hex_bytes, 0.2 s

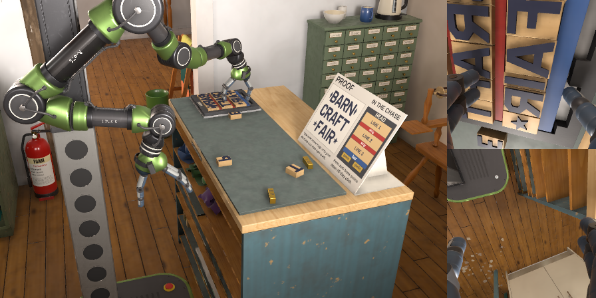R -177 780 1203, 27 96 5, 95 -27 17, 126, tips 0 -75 146, 12 74 147, -12 74 147. L 51 825 2071, -18 98 -6, 93 19 31, 96, tips 0 57 145, 12 -56 147, -12 -56 146. Base. Camera 876, 0 47 89, 100 1 0

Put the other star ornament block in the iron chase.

8008008008008008000008008008008008008008008008008017C481B8008008003C8800800800800800800800800800800800800
